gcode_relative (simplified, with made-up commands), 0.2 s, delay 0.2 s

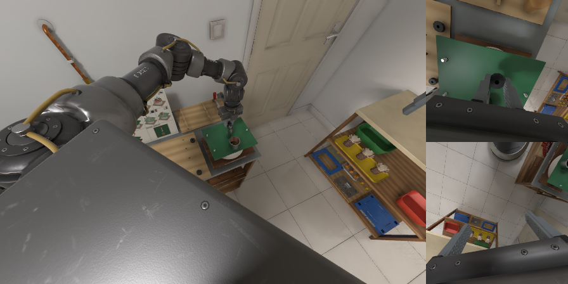R 577 -290 537, 0 0 -100, 0 100 0, 110. L 577 231 165, 0 0 -100, 82 -57 0, 27. Base. Head 32 59. Camera 108 36 812, 43 27 -86, 53 -85 0

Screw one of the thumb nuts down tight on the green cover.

T2 G91 G1 X13.2 Y-38.0 Z3.3 A0.1 B-0.2 C10.4 S17.6
